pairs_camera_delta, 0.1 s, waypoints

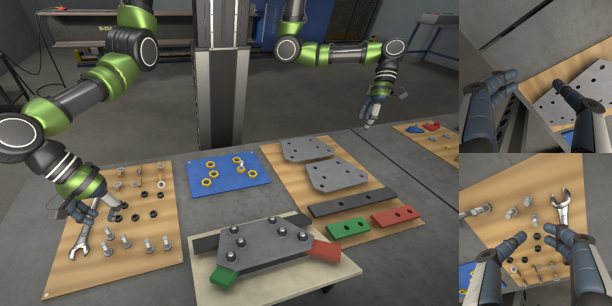R -304 151 510, -4 77 64, -100 -1 -4, 26, tips 0 -23 146, 12 21 147, -12 21 146. L 516 -123 820, -4 77 64, -32 59 -74, 55, tips 0 37 146, 12 -36 146, -12 -36 146. Base. Camera 537, 4 -77 -63

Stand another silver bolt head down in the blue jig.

R: position x=-1 y=+28 z=+23 rotation rx=+0.0 ry=+0.3 rz=+0.3 grip=-1 thumb thumb_x=+0 thumb_y=+1 thumb_z=-1 index index_x=+0 index_y=-1 index_z=+0 middle middle_x=+0 middle_y=+0 middle_z=+0 | L: position x=+0 y=+1 z=+0 rotation rx=-0.1 ry=+0.4 rz=+0.4 grip=+1 thumb thumb_x=+0 thumb_y=+0 thumb_z=+0 index index_x=+0 index_y=+0 index_z=+0 middle middle_x=+0 middle_y=+0 middle_z=+0
